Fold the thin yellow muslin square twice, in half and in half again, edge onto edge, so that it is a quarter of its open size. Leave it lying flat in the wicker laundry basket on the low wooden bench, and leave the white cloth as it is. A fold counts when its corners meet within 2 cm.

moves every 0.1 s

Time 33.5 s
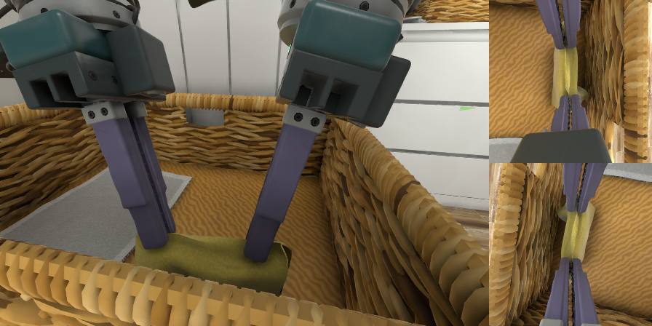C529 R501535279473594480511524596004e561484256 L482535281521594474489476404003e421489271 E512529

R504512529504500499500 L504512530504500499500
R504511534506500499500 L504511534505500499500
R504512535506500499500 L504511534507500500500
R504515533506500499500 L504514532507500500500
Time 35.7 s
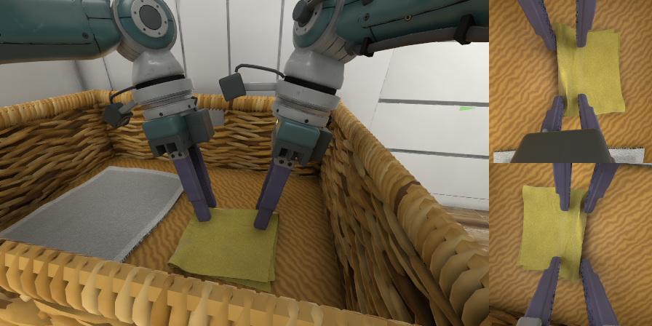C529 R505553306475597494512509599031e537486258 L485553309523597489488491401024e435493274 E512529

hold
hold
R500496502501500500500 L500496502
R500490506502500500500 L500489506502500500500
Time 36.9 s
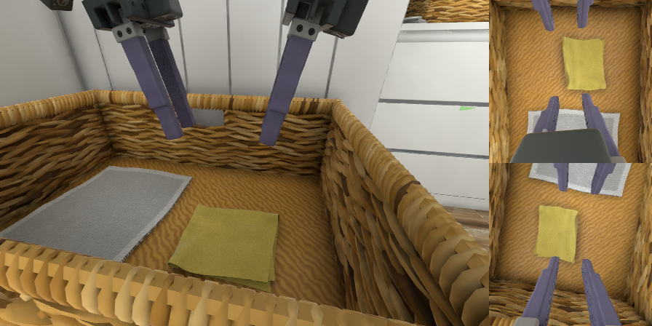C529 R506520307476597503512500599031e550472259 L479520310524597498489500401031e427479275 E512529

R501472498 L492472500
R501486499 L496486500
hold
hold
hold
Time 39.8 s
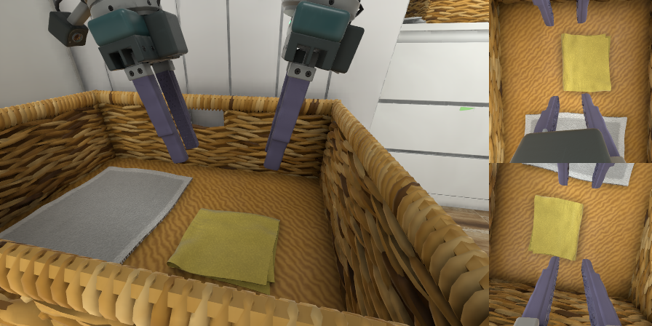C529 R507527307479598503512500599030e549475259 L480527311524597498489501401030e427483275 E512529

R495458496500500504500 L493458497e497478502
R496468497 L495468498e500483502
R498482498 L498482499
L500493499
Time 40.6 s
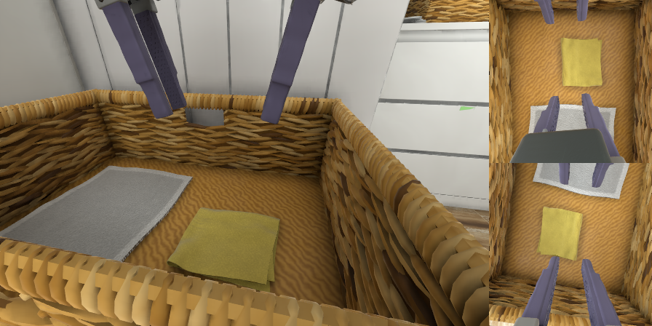C529 R506515306477597503512500599030e550469259 L478516310524597497488500401030e426476275 E512529

hold
hold
hold
hold
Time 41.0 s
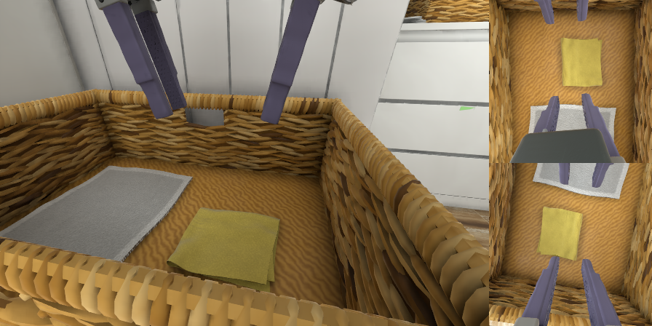C529 R506515306477597503512500599030e550469259 L478516310524597497488500401030e426476275 E512529

done
